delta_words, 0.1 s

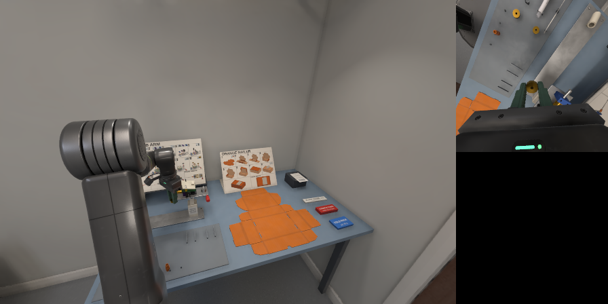R -262 496 575, 0 100 0, -79 0 61, 23. Camera 707, 0 40 92, 100 0 0

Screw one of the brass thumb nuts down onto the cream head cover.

R right 14 up 32 away 42 ccw 2 close 23
